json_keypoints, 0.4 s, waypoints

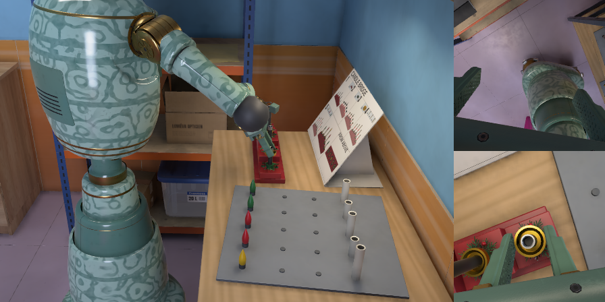R 371 -385 104, 27 -42 -87, -84 -55 0, 35. L 398 262 211, 0 0 -100, 0 -100 0, 110. Base. Camera -768 -1257 849, 65 60 -47, 69 -72 1
{"right": {"points": [338.2, -334.8, 208.4, 393.9, -369.7, 104.3, 347.8, -400.0, 104.4]}, "left": {"points": [398.6, 261.8, 331.5, 398.4, 196.8, 211.4, 398.4, 326.8, 211.5]}, "base": [0.0, 0.0, 0.000]}

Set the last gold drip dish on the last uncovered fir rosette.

{"right": {"points": [337.5, -335.0, 178.9, 390.9, -371.5, 74.9, 349.8, -398.6, 74.9]}, "left": {"points": [398.7, 261.6, 331.5, 398.5, 196.7, 211.5, 398.4, 326.7, 211.5]}}
